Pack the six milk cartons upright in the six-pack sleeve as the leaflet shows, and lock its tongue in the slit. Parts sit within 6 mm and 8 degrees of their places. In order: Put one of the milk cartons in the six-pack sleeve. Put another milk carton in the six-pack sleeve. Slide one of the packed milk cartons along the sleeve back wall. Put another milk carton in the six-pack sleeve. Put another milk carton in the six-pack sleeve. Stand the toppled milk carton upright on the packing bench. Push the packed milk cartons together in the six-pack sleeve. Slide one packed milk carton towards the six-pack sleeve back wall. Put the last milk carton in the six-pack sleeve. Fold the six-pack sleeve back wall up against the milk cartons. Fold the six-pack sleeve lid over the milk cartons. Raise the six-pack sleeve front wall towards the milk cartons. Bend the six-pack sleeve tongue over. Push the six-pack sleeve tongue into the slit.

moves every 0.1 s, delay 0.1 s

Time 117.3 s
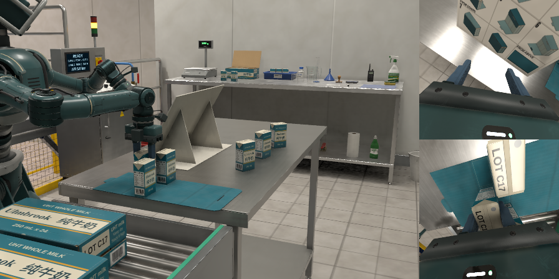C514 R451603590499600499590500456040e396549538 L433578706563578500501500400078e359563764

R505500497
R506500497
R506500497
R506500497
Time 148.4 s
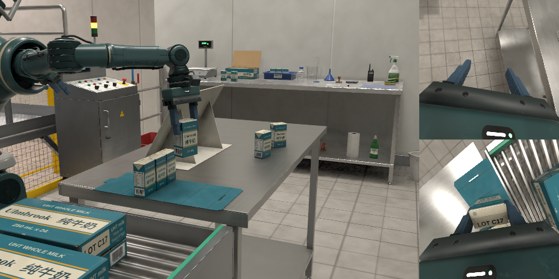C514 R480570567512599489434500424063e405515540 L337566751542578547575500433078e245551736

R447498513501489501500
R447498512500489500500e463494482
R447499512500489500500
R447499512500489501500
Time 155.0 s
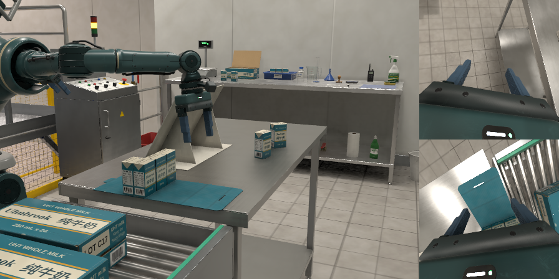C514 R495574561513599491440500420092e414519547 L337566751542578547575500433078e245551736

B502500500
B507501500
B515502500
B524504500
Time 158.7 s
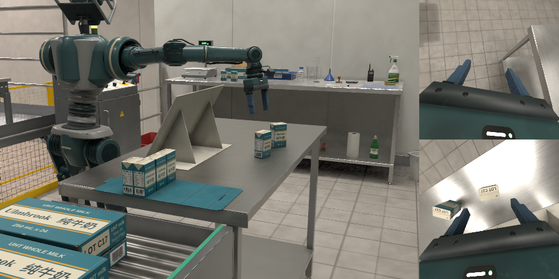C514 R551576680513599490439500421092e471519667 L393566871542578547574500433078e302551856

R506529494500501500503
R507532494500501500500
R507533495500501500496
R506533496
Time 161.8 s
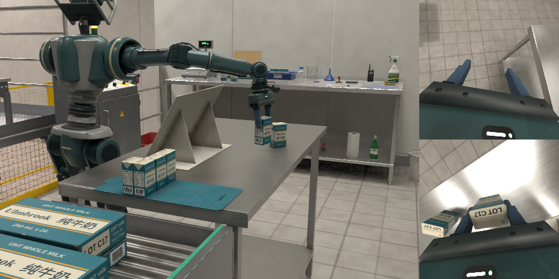C514 R555584676512599490437500422063e474521670 L393566871542578547574500433078e302551856

R500460499
R500470499
R500483500
hold
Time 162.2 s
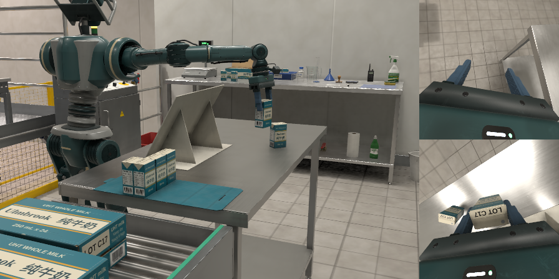C514 R555571676512599490437500422063e473520670 L393566871542578547574500433078e302551856

hold
hold
hold
B496499500
B488498500
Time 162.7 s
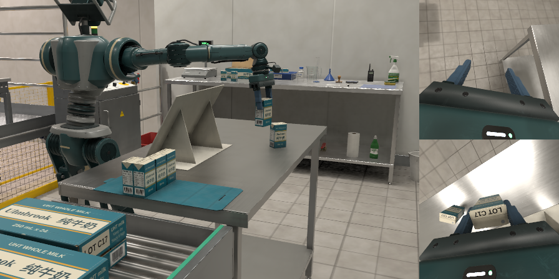C514 R555571676512599490437500422063e473520669 L393566871542578547574500433078e302551856

B479497500
B471497499
B464495499
B456494499
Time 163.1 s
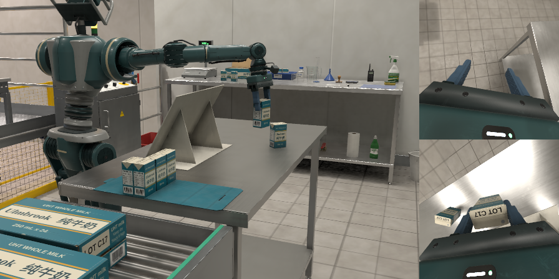C514 R551571667512599490437500422063e468520659 L389566862542578546574500433078e297551846

B450493500
B444493499
B439492499
B434491499
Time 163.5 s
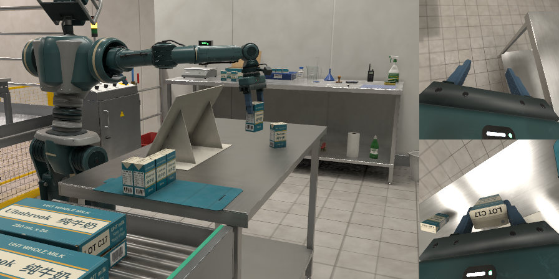C514 R543571650512599490437500422063e461520644 L382566845542578546574500433078e290551831

B432491499
B430490499
B428490499
B428490499
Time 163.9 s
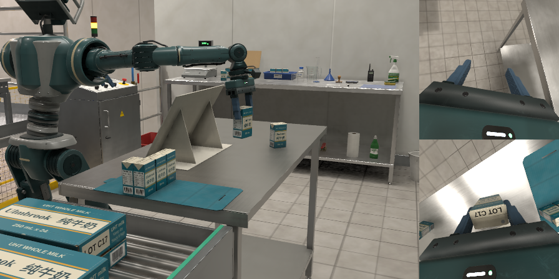C514 R530571623512599490437500423063e448520617 L369566819542578546574500433078e278551805

B429491499
B431491499
B434491499
B438492499
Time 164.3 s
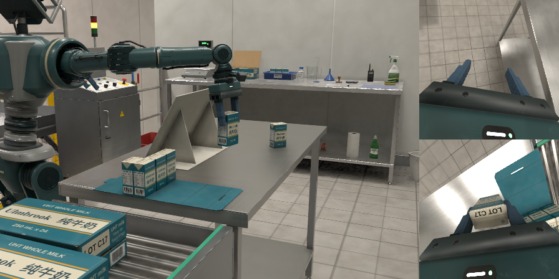C514 R515571592512599490436500423063e431520583 L355566788542578546574500432078e262551771

B443492499
B449493499
B455494499
B462495499
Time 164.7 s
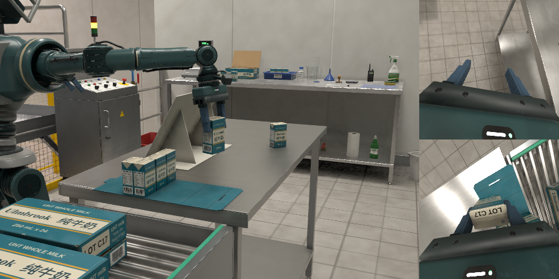C514 R504571570512599490436500423063e421520562 L345566767542578546573500432078e252551751

B469496500
B478497500
B486498500
hold
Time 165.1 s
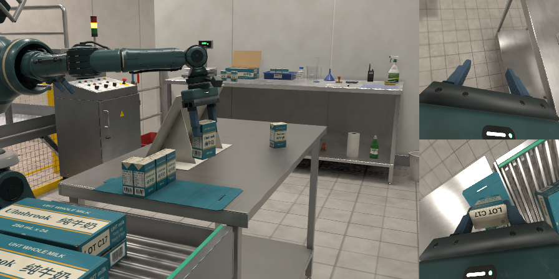C514 R499571558512599490436500423063e417520553 L339566756543578546573500432078e248551742

hold
hold
hold
hold
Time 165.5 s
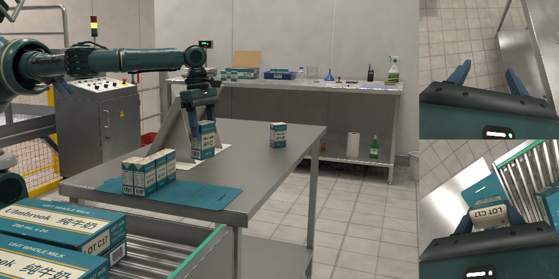C514 R499571558512599490436500423063e417520553 L339566756542578546573500432078e248551742

hold
hold
hold
R495499505500499500500
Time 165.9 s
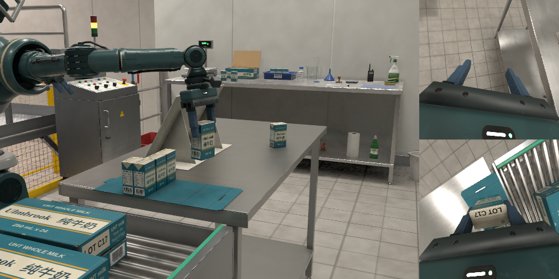C514 R499571558512599490436500423063e417520553 L339566755542578546573500432078e248551742

R490499510500498500500
R484499517500498500500
R480499522500497500500
R475499528500495500500
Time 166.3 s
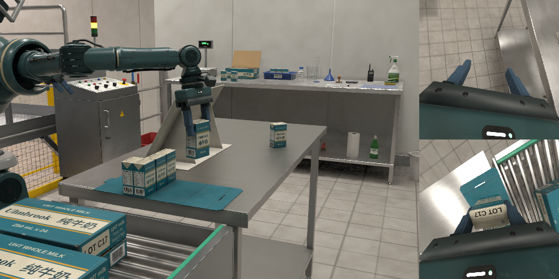C514 R493571565513599490439500421063e412518549 L339566755542578546573500432078e248551742

R470499532500495500500
R467499536501495501500e487497490
R466499538501494501500
R466499538500494500500
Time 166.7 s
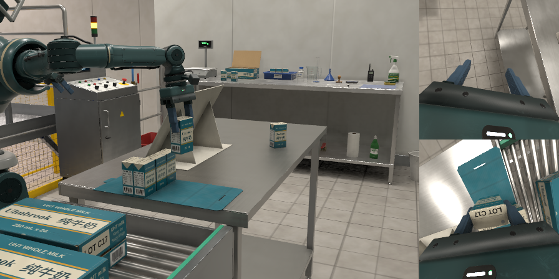C514 R479571579514599492445500416063e407516545 L339566755542578546573500432078e248551742

R465499538500494500500
R465498539500494501500
R465498538500494501500e500503500
R466499538500494500500
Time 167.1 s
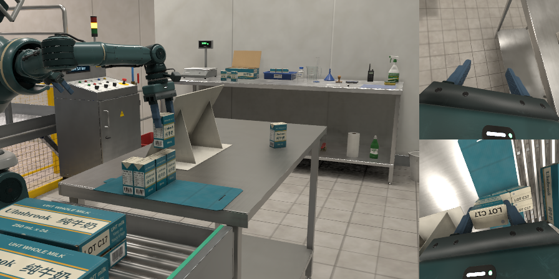C514 R464571595514599492453500412063e405515544 L339566755542578546573500432078e248551742

R469502535501494500500
R480516525501496501500
R491532514500498501500
R498542505
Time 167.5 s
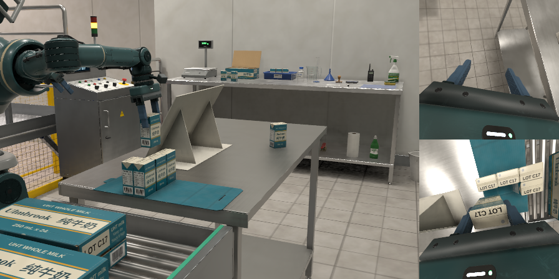C514 R455575605514599494458500409063e407515545 L339566755542578546573500432078e248552742

R500543501500499500500
R500538499
R500532499
R501525500
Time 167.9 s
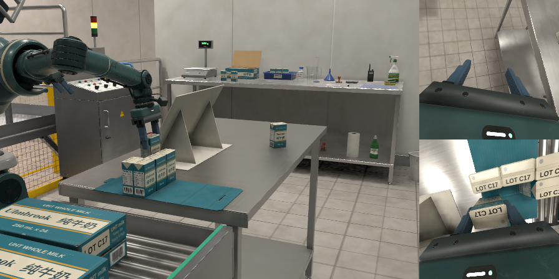C514 R455593606514599493459500409063e410516548 L339566755542578546573500432078e248552742

R501517500
R500508500
hold
R500499500
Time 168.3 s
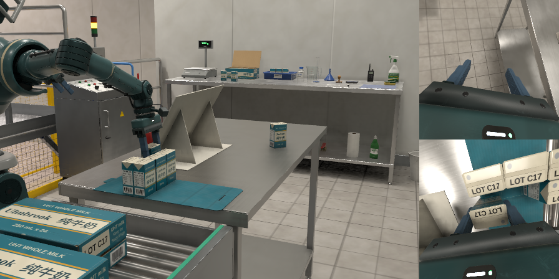C514 R455599606514599493459500409063e412517549 L339566755542578546573500432078e248552742

R500499500
hold
R500499499
R501500499e499503498
R502501498
R503501498
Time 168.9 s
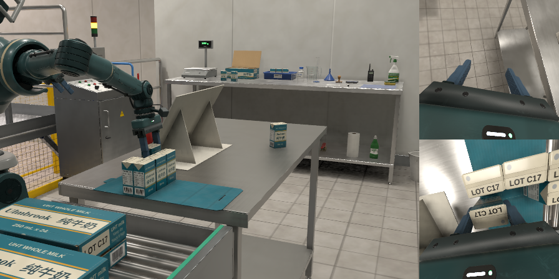C514 R456600605515599494459500409063e412517549 L339566755542578546573500432078e248551742

R503501497
R504501497
R504501497
R504502497
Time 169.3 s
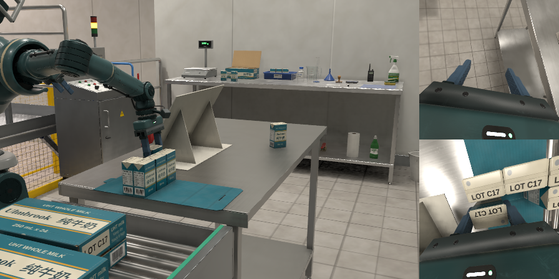C514 R458601604514599494459500409063e412517549 L339566755542578546573500432078e248551742

R503502497
R502503498500501499500
R501503499
R500503500500500500500
